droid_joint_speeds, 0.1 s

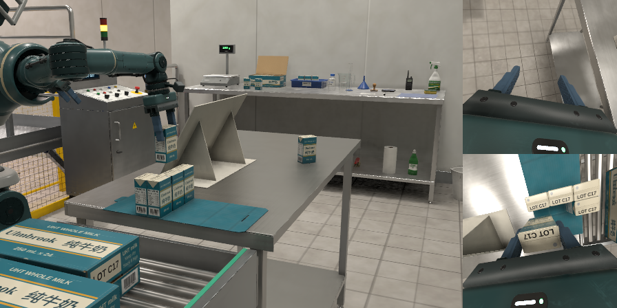R joints 68 114 -69 119 -92 85 87, 256 -543 197, 3 -17 -98, -99 -16 0, 63. L joints 61 48 -53 127 49 -91 -126, 488 170 230, 63 -11 -77, -17 -99 0, 78. Torso joints 496. Base. Camera -814 -1497 471, 81 55 -23, 56 -83 0

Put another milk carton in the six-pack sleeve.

[-0.22, -0.07, -0.46, 0.04, -0.31, -0.60, 0.19, 0.46, -0.01, 0.03, 0.01, 0.02, 0.01, 0.02, 0.00, 0.29, 0.000, 0.000, 0.000, 0.00]
